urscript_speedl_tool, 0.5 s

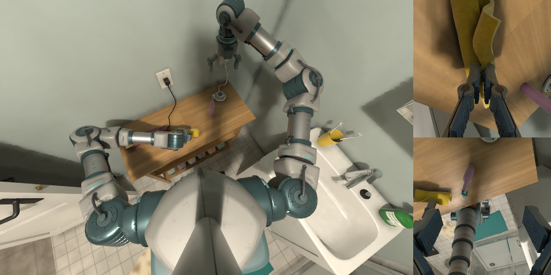R 71 510 510, 0 100 0, 99 0 14, 96. L -112 795 331, 8 86 50, 13 -51 85, 3. Base. Head -8 69. Camera 1665, 0 93 36, 100 0 0

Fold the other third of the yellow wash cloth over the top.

speedl(in_tool([0.000, 0.000, 0.000, 0.00, 0.00, 0.00]), a=5) # right
rq_move(0) # right
speedl(in_tool([-0.001, -0.023, 0.009, -0.04, 0.00, 0.00]), a=5) # left
rq_move(242) # left
set_base([0.000, 0.000, 0.000])
set_head([0.00, 0.00])
